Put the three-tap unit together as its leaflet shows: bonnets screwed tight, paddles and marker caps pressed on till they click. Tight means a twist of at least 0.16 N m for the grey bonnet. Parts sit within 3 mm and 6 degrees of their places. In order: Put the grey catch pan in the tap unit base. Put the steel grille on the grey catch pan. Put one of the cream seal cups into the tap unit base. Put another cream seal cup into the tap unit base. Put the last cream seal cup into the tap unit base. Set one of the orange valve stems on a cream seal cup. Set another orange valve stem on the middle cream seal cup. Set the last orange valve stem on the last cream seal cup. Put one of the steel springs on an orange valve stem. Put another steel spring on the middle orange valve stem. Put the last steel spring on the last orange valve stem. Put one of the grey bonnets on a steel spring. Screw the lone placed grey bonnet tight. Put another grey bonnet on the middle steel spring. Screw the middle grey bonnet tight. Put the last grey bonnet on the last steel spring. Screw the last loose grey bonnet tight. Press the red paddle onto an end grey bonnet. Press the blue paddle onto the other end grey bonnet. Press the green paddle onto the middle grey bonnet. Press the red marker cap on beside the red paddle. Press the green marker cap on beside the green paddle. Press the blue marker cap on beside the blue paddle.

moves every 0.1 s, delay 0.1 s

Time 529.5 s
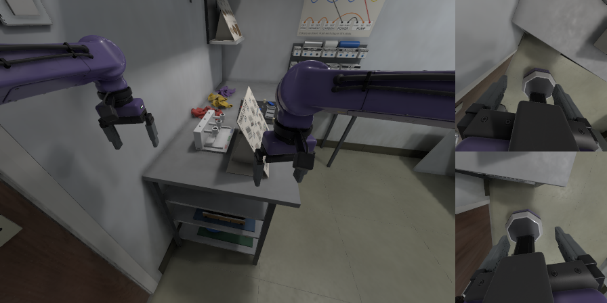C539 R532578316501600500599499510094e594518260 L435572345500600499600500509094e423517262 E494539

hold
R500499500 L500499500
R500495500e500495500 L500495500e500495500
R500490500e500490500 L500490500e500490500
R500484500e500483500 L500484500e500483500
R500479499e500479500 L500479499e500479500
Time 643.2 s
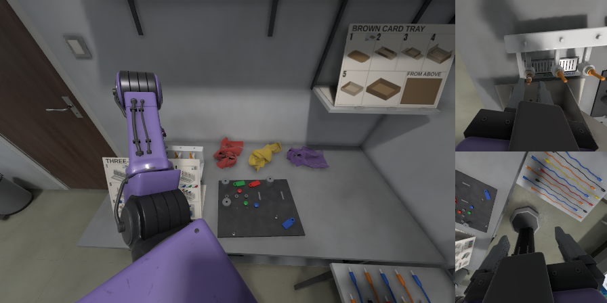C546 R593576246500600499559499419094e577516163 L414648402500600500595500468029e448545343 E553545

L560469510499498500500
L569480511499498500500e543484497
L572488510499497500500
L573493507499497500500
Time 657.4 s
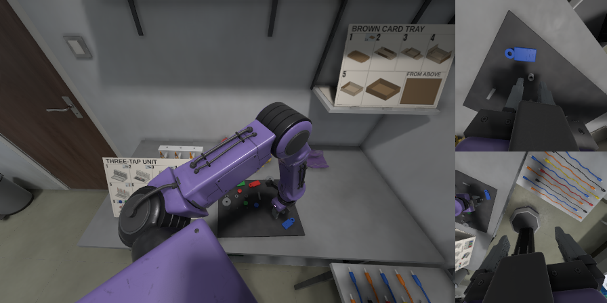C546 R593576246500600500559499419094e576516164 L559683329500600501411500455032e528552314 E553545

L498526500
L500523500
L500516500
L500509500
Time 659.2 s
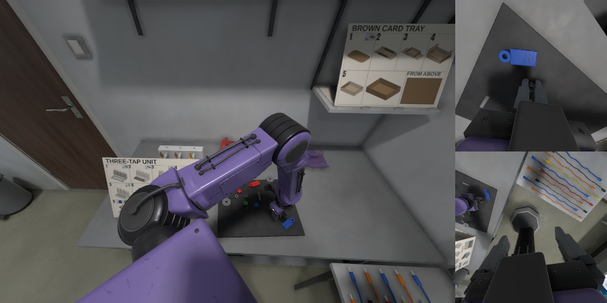C546 R593576246500600499559499419094e576515163 L558688329500600501411500455013e529556313 E553545

L478456552499476500500e472468519
L472463560499471500500e471476522
L467470562499468501500e471483523
L464474562500466501500
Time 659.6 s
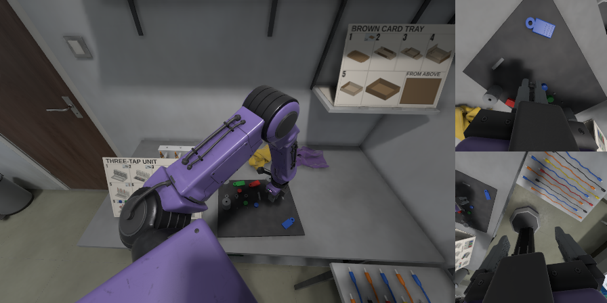C546 R593576246500600500559500419094e576516164 L552672346500600500426500433013e520544319 E553545

L460476559500465501500
L455478557501464500500
L450481553500463500500
L447483551500462500500
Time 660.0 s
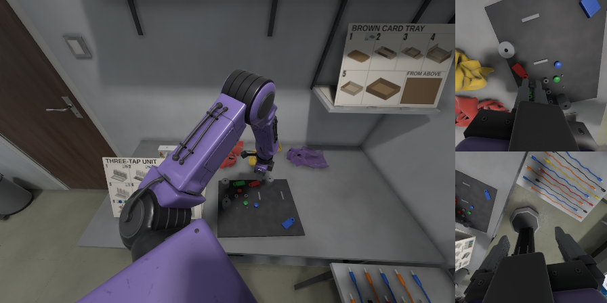C546 R593576246500600500559500419094e576516164 L536662370500600500467500406013e507539329 E553545

L443484547500461501500
L440484543500461501500e478496512
L437485538500461501500e478497511
L435486534501461500500e477498511
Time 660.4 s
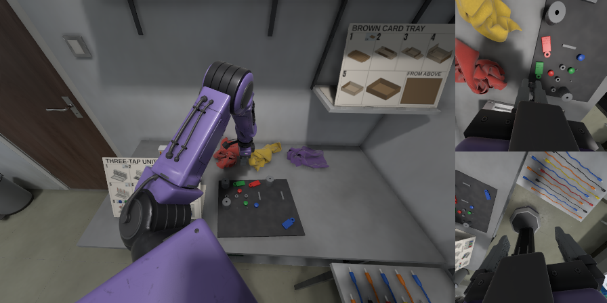C546 R593576246500600500559499419094e576516163 L518657385500600499509499400013e500538333 E553545

L431489528501462500500
L427490522500462500500
L424492516500463501500
L424493511500463501500
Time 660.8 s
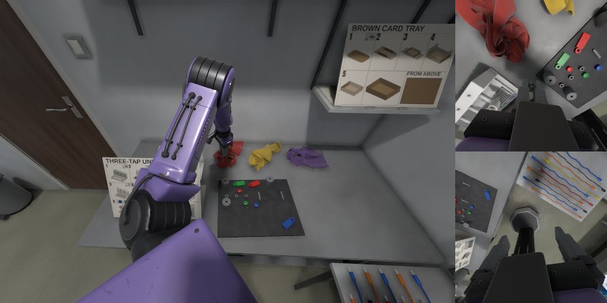C546 R593576246500600500559499419094e576516163 L493652396500600500555500416013e491537338 E553545

L425495506500465501500
L429496502500467500500
L442498499500474500500
L456500498500480500500
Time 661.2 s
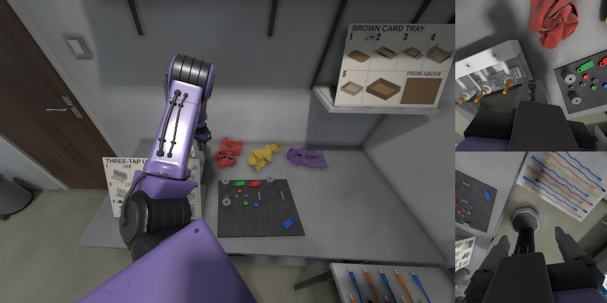C546 R593576246500600500559499419094e576516163 L466650399500600500586500449013e480537341 E553545

L471502498500487501500e493504504
L481503499500492501500
L490503500500496501500
hold
